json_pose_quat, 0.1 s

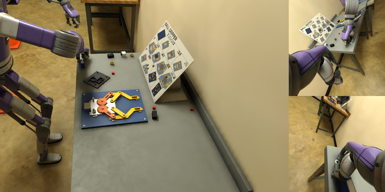R 370 92 836, 0 0 -100, 51 86 0, 4, tips 18 32 106, 18 60 108, 7 44 66, -10 41 58. L 326 311 957, -1 0 -100, -70 72 1, 17, tips 17 -25 107, 17 -69 108, 6 -44 74, -10 -40 66. Base. Camera 454 -982 1575, 23 68 -70, 97 -22 10
{"right": {"position": [0.370, 0.092, 0.836], "rotation": [0.001, -0.266, -0.964, 0.001], "gripper": 0.004, "thumb": [0.018, 0.032, 0.106], "index": [0.018, 0.060, 0.108], "middle": [0.007, 0.044, 0.066], "ring": [-0.010, 0.041, 0.058]}, "left": {"position": [0.326, 0.311, 0.957], "rotation": [0.006, 0.377, -0.926, 0.000], "gripper": 0.017, "thumb": [0.017, -0.025, 0.107], "index": [0.017, -0.069, 0.108], "middle": [0.006, -0.044, 0.074], "ring": [-0.010, -0.040, 0.066]}, "base": [0.000, 0.000, 0.000]}

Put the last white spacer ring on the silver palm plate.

{"right": {"position": [0.370, 0.092, 0.835], "rotation": [0.001, -0.266, -0.964, 0.002], "gripper": 0.000, "thumb": [0.018, 0.038, 0.103], "index": [0.019, 0.052, 0.104], "middle": [0.007, 0.044, 0.063], "ring": [-0.010, 0.041, 0.057]}, "left": {"thumb": [0.018, -0.024, 0.106], "middle": [0.006, -0.044, 0.075], "ring": [-0.010, -0.041, 0.065]}}
